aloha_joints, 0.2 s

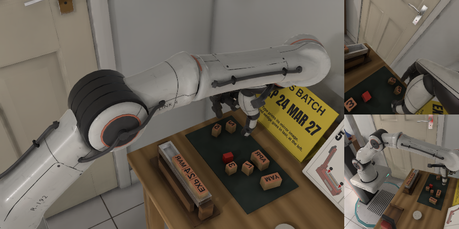R joints -1 45 58 2 106 -142, 695 137 799, 0 0 -100, -25 97 0, 44, tips 22 20 177, 22 109 178, 9 62 106, -14 57 94, -30 56 84. Torso joints 306. Base. Camera 228 -416 1528, 33 63 -71, 88 -47 0
[-0.019, 0.794, 1.005, 0.037, 1.848, -2.479, 0.32, 0.022, 0.020, 0.177, 0.022, 0.109, 0.178, 0.009, 0.062, 0.106, -0.014, 0.057, 0.094, -0.030, 0.056, 0.084, 0.306, 0.000, 0.000, 0.000]

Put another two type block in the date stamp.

[-0.020, 0.793, 1.011, 0.041, 1.842, -2.479, 0.28, 0.022, 0.024, 0.177, 0.022, 0.106, 0.178, 0.009, 0.062, 0.106, -0.014, 0.057, 0.095, -0.030, 0.055, 0.084, 0.306, 0.000, 0.000, 0.000]
